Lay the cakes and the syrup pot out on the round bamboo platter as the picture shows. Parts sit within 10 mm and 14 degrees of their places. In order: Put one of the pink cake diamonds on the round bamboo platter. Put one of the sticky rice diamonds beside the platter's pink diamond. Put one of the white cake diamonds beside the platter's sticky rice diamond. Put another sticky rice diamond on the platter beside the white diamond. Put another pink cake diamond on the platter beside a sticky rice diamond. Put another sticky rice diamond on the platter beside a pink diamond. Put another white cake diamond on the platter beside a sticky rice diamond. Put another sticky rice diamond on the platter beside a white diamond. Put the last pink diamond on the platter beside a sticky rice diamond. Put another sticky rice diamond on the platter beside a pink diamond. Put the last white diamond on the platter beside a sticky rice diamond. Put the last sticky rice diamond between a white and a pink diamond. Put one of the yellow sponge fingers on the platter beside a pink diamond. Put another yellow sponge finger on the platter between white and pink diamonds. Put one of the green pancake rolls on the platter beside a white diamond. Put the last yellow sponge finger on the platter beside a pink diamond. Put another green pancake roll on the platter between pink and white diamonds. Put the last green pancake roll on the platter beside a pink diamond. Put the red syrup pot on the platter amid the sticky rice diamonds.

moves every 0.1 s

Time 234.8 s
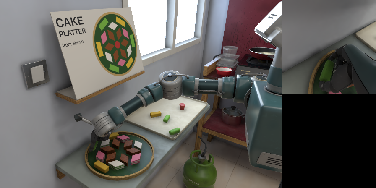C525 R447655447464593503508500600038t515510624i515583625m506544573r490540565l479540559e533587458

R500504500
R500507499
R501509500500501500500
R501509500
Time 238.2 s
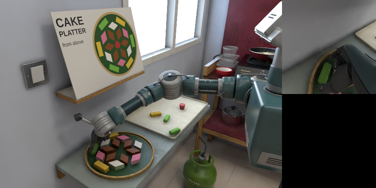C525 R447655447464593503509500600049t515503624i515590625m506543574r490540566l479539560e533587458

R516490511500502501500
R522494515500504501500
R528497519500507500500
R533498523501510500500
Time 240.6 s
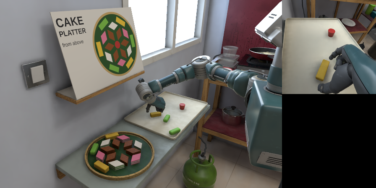C525 R520653525485591540594501533049t515503624i515590625m506543574r490540566l479539560e578584510

R507503510
R504503505
R502502501
hold
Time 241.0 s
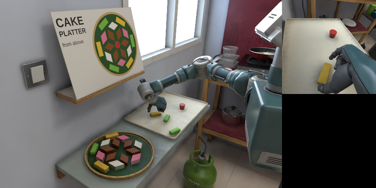C525 R522655528485591540594501534049t515503624i515590625m506543574r490540566l479539560e580584511

Re488476494
Re488476494
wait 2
R500500500t500498500i500502500
R499502500
R499506500500500499500
R500509500
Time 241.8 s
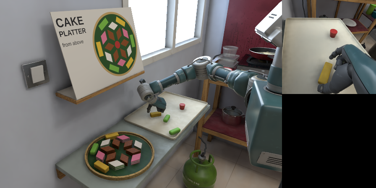C525 R521656529486591540594500534051t515501624i515592625m506543574r490540566l479539560e579585510

R501511500
R501510500
R501507499
R501504499
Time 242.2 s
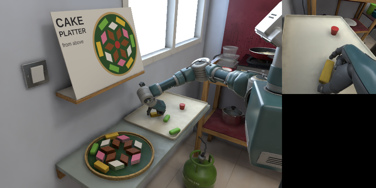C525 R521660529486591540594500534051t515501624i515592625m506543574r490540566l479539560e578587510

R501502499
hold
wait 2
Rt500504500i500495500
hold
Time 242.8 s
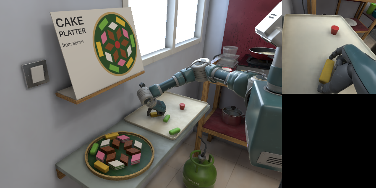C525 R521661529486591540594500534050t515502624i515591625m506543574r490540566l479539560e578587510

Rt500504500i500495500
Rt500504500i500495500
Rt500504500
Rt500504500
Ri500496500l500501499
Rt501506500i501492500m500500497r500500497l501500498
Rl501500497
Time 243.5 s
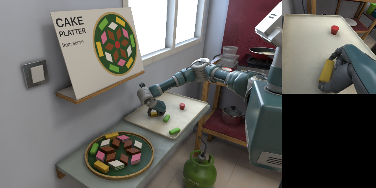C525 R521661529486591540594500534042t515507624i515584625m506544572r490540564l479539558e578587510

Rt501508500m500500497r500500497l501500497
Rt500508500i500493500m500500497r500500497
R500497498m500500497l500500498
R500494498m500500497r500500497l500500498
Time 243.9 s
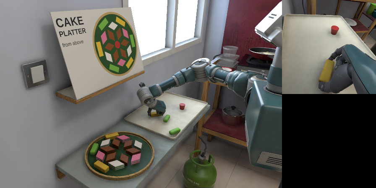C525 R521660529486591540594500534041t515508624i515584626m506544569r491540561l479539555e578587510

R501490499
R501485500m500500497r499501498l500501498
R500483498
R499485493
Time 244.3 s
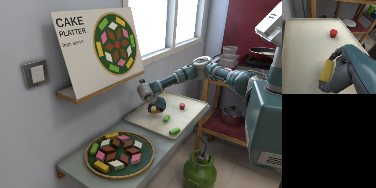C525 R521655529486591540594500534041t515508624i515584626m506544565r490541559l479540553e579585511

R498488486500499500500m500501499r500501498l500501499
R497490478500496500500
R496492470500492500500
R494495462500489500500
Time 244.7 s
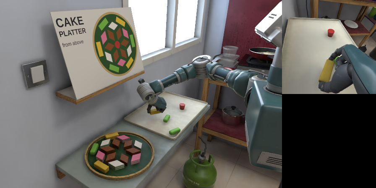C525 R520651518482591538591500541041t515508624i515584626m506545565r490542557l478541552e579583510

R494497458500486500500
R495500456500483500500
R495501458500482500500
R495500462500482500500
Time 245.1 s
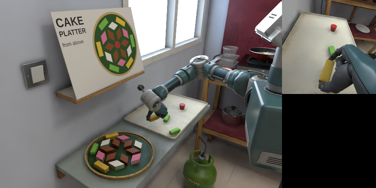C525 R517651500474591533578500563041t515508624i515584626m506545565r490542557l478541552e575583508

R494499465500482500500
R493498465500482500500
R494498465500482500500
R495498465499482500500
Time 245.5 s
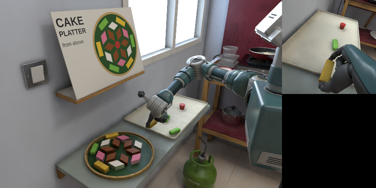C525 R514650487466591526561500579041t515508624i515584626m506545565r490542557l478541552e570583506

R495498466499482500500
R495499465500482500500
R494499464500482500500
R493499462500482500500
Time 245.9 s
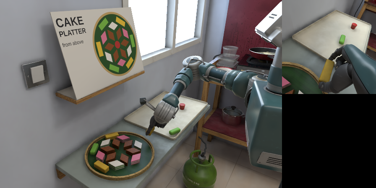C525 R512650471461591516537500593041t515508624i515584626m506545565r490542557l478541552e565582503

R492499459500482500500
R491499456500483500500
R491499456500486500500
R492500460500489500500
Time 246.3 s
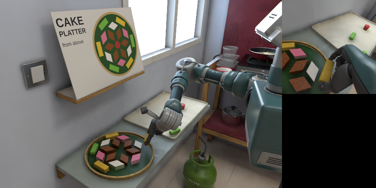C525 R508650451459591505512500599041t515508624i515584626m506545565r490542557l478541552e555583495

R495502467500493500500
R497504474
R498506482
R499506490
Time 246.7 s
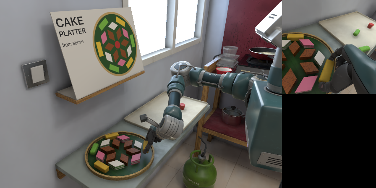C525 R506652441458591503507500600041t515508624i515584626m506545565r490542557l478541552e548585487

R500505496
R501502498
hold
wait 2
R501501499
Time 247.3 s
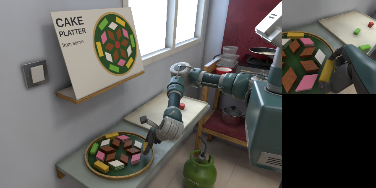C525 R506653441458591503508500600041t515508624i515584626m506545565r490542557l478541552e548586486

R503502500
R504504501
R503506502500500501500
R502509501
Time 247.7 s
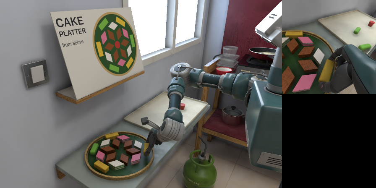C525 R507655441458591503508500600041t515508624i515584626m506545565r490542557l478541552e548587487

R502511499
R501511498
R501509499e488473487
R501506499
